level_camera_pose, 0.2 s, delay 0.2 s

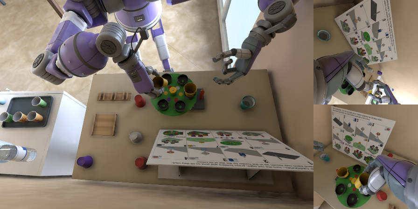R -63 531 296, 38 86 35, 13 33 -94, 38, tips 15 18 124, 23 71 126, 6 73 126, -10 40 63. L 131 471 295, -98 0 -21, -14 -77 63, 50, tips 15 -14 124, 23 -79 126, 6 -79 125, -10 -40 66. Camera 721, -12 92 37, 99 13 0
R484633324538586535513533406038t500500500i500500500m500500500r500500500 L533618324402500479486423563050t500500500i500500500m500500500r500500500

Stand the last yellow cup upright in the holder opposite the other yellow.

R481640328508599512529509405024t500502500i500499500m500498500 L533618324402500479486423563049t500501500
